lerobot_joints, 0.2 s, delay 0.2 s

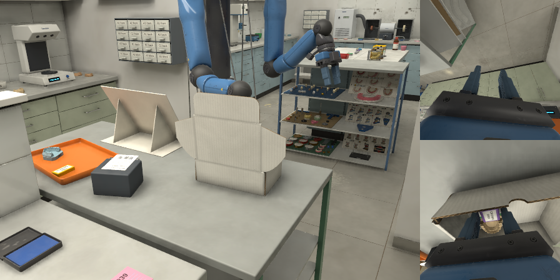R joints 2 12 85 -12 -87 51, 545 -280 47, 16 -22 -96, 81 59 0, 47. L joints 13 -8 140 5 -111 -10, 405 271 225, 38 0 -93, 0 100 0, 41. Torso joints 843. Base. Camera 1505 -816 526, -85 40 -35, 44 90 -2
{"right_j1.pos": 2.0, "right_j2.pos": 11.8, "right_j3.pos": 85.4, "right_j4.pos": -12.4, "right_j5.pos": -87.3, "right_j6.pos": 51.2, "right_grip.pos": 50, "left_j1.pos": 13.1, "left_j2.pos": -7.6, "left_j3.pos": 140.4, "left_j4.pos": 5.4, "left_j5.pos": -111.1, "left_j6.pos": -10.2, "left_grip.pos": 44, "t1.pos": 843.3, "forward.pos": 0.0, "left.pos": 0.0, "turn_left.pos": 0.0}

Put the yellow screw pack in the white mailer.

{"right_j1.pos": 2.0, "right_j2.pos": 11.8, "right_j3.pos": 87.9, "right_j4.pos": -12.4, "right_j5.pos": -89.9, "right_j6.pos": 50.6, "right_grip.pos": 62, "left_j1.pos": 13.1, "left_j2.pos": -7.6, "left_j3.pos": 140.4, "left_j4.pos": 5.4, "left_j5.pos": -111.1, "left_j6.pos": -10.2, "left_grip.pos": 44, "t1.pos": 843.3, "forward.pos": 0.2, "left.pos": 0.0, "turn_left.pos": 0.0}
